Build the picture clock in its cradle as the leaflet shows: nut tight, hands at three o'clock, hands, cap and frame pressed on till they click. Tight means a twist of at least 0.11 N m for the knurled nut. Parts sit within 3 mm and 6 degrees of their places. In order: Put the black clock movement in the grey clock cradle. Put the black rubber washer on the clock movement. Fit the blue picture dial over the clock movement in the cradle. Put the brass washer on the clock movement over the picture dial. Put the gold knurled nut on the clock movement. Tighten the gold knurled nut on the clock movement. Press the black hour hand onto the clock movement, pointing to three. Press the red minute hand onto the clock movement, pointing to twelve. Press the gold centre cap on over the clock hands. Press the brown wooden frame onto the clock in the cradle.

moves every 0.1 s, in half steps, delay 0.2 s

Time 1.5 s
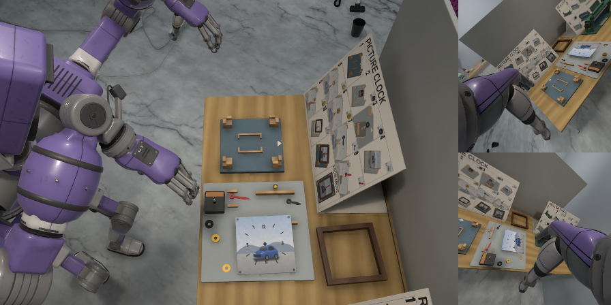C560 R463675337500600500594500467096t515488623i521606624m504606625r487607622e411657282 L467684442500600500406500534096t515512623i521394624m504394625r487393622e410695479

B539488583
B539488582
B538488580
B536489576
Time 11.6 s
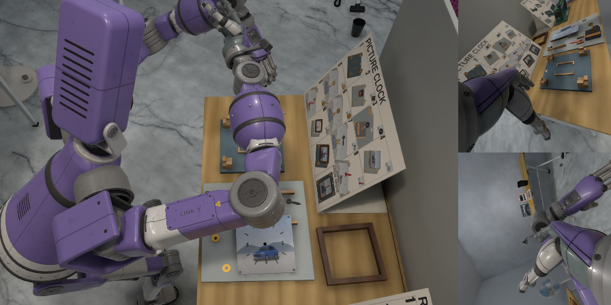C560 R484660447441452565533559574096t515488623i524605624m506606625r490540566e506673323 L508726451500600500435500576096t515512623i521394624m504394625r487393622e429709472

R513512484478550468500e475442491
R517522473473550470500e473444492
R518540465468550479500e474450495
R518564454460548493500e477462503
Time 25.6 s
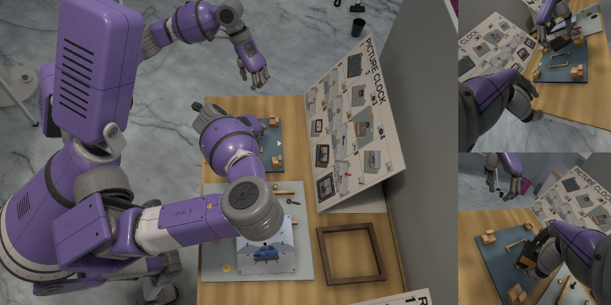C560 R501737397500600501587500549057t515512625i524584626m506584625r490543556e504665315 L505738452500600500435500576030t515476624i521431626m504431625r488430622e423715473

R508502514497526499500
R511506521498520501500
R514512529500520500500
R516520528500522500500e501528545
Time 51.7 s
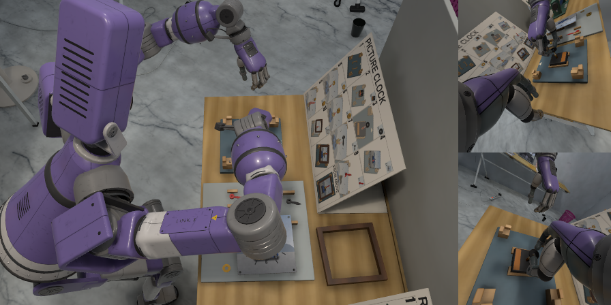C560 R506742404492600503533500594009t518530607i518563608m506544565r490542557e505670309 L505738452500600500435500576030t515476624i521431626m504431625r488430622e423715473

R498524501
hold
hold
hold
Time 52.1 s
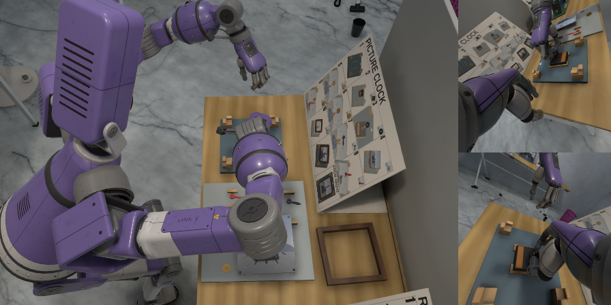C560 R506746404492600503533500595009t518530607i518563608m506544565r490542557e506672309 L505738452500600500435500576030t515476624i521431626m504431625r488430622e423715473

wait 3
R500502500
R500506500
R499512498
R499518498
R500518500
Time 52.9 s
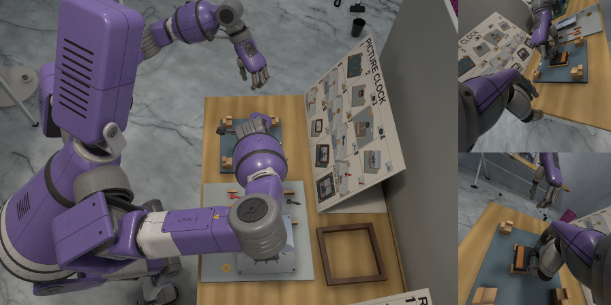C560 R506747404492600503533500595009t518530607i518563608m506544565r490542557e506672309 L505738452500600500435500576030t515476624i521431626m504431625r488430622e423715473

R500518500
hold
hold
hold
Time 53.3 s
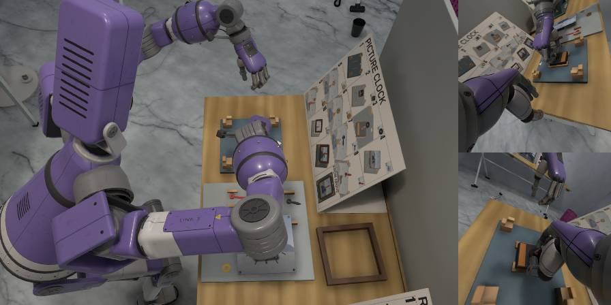C560 R506751404492600503533500594009t518530607i518563608m506544565r490542557e507674310 L505738452500600500435500576030t515476624i521431626m504431625r488430622e423715473

R500500500
hold
hold
Rt500502499i500497499
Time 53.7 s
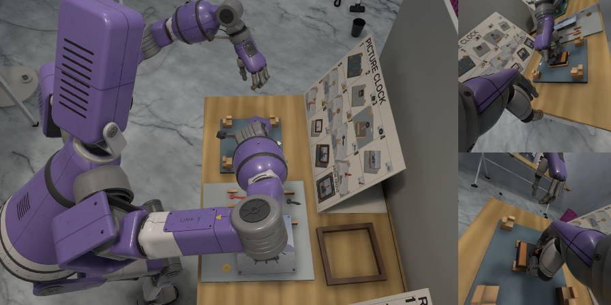C560 R506751404492600503533500595009t518530607i518563608m506544565r490542557e507675310 L505738452500600500435500576030t515476624i521431626m504431625r488430622e423715473

Rt500499500i500499500
Ri500501500
Rt500498500i500502500
Rt500497500i500503500
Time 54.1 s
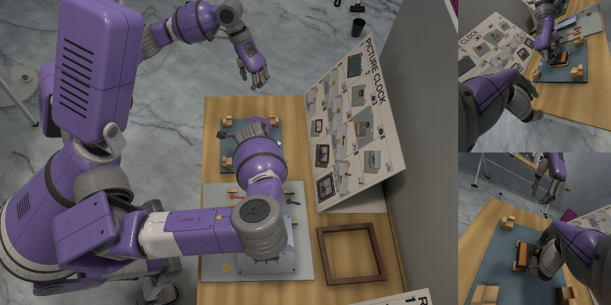C560 R506751404492600503533500595009t518530607i518563608m506544565r490542557e507675310 L505738452500600500435500576030t515476624i521431626m504431625r488430622e423715473

Rt499493500i499507500m500499504r500499503
Rt499493501i499508500m500500506r500499505
Rt499495500m500500506r500499506
Rm500500505r500499505
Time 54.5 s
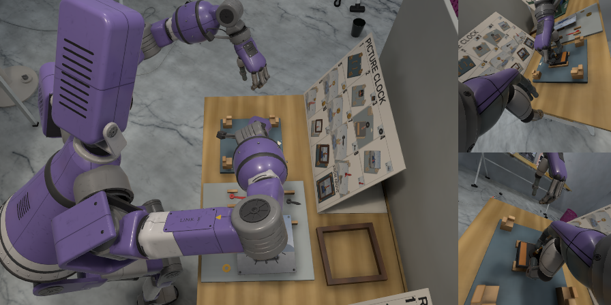C560 R506751404492600503533500595014t517526606i518566608m506544565r490542558e507675310 L505738452500600500435500576030t515476624i521431626m504431625r488430622e423715473

Rm500500504r500500504
R500492500r500500502
R500478500r500500501
R501462502
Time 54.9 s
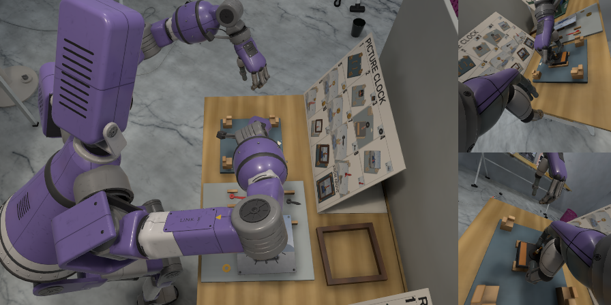C560 R506751404492600503533500595022t516521607i517573608m506544573r490540565e507675310 L505738452500600500435500576030t515476624i521431626m504431625r488430622e423715473

R501448502
R500440500e488466492
R499446498e488468492
R500460500
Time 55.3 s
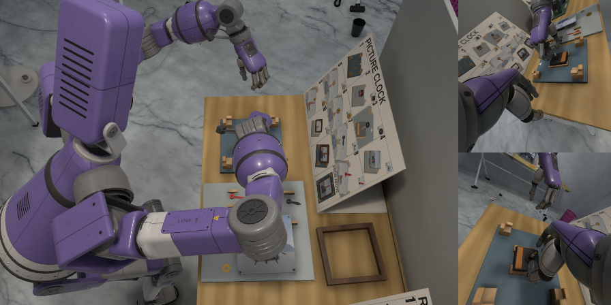C560 R506744404492600503533500594022t516521606i517573608m506544574r490540566e506671309 L505738452500600500435500576030t515476624i521431626m504431625r488430622e423715473

hold
R500498500 L500500500
hold
hold
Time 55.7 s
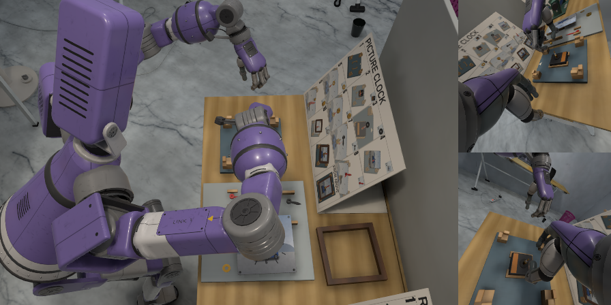C560 R506735404492600503533500594022t516521606i517573608m506544574r490540566e504667307 L505738452500600500435500576030t515476624i521431626m504431625r488430622e423715473

R500500500 Lt500501500i500498500m500501500
Lt500508502i499489502m500509494r500505498
Lt500521502i497477502m501522477r501521485
Lt500529500i495469499m502523462r502528467
Lt500528497i495475496m502514462r502523453
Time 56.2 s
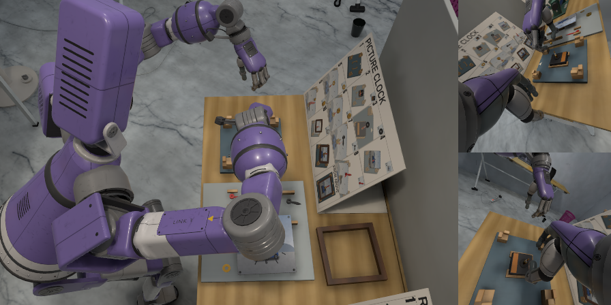C560 R506735404492600503533500594022t516521606i517573608m506544574r490540566e504667307 L505738452500600500435500576035t515480625i520424627m504436622r488433620e423715473

Lm501503475r501508463
Lm500501489r501502481
Lm500501494r501501494
Lm500501496r500500496
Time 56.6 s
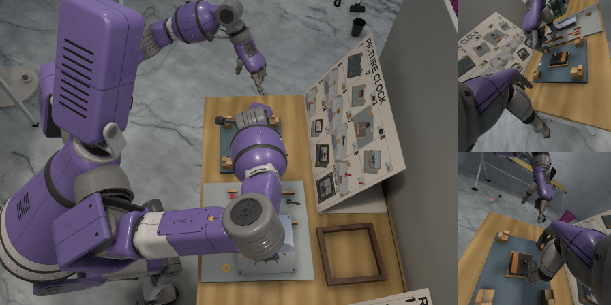C560 R506735404492600503533500595022t516521606i517573608m506544574r490540566e504667307 L505738452500600500435500576070t515511624i515395624m506455579r490460571e423715473

Rt500500501i499501502
Rt501495508i498507510
Rt501484516i498520516
Rt501474516i499526513
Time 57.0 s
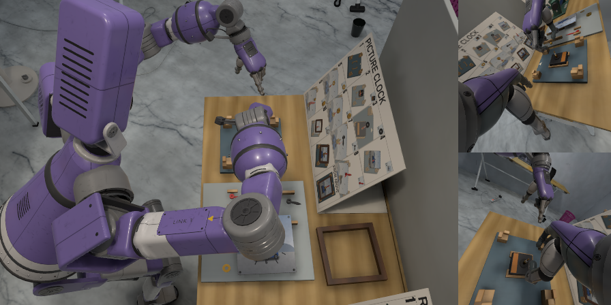C560 R506735404492600503533500595023t516521607i516573609m506544574r490540566e504667307 L505738452500600500435500576071t515512623i515394624m506456575r490460566e423715473

Rt498472508i501521506
Rt498482501
Ri501505499
hold
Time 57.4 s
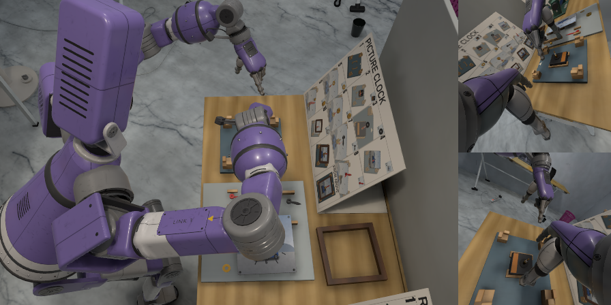C560 R506735404492600503533500595066t516493624i515602625m506544574r490540566e504667307 L505738452500600500435500576071t515512623i515394624m506456574r490460566e423715473

hold
hold
R504486490t499505501i499490501 L497484488500502500500t500495501i500505501
R510472477500498500500t499510501i499484501 L496470469500506500500t500490502i500510502
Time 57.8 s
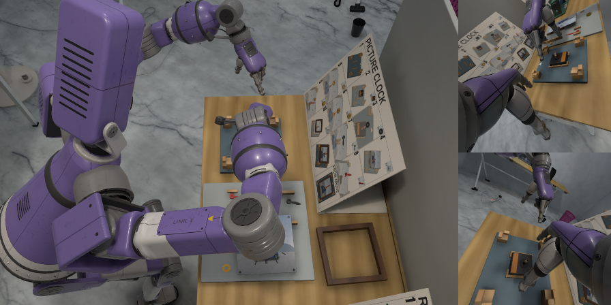C560 R506735404492600503533500595071t516488623i515605624m506544574r490540566e504667307 L505738452500600500435500576071t515512623i515394624m506456574r490460566e423715473

R520476449502492499500t500513501i500485501 L493472436502510499500t500488501i500513501
R532490424503488501500t500512500i500487500 L489486409504514498500t500487500i500514500
R538502409505486502500t500511500i500487500e488540403 L488496392504518498500t500490500i500512500
R540508408507484501500t500512500i500488500e483546405 L487500389504518498500t500490500i500512500
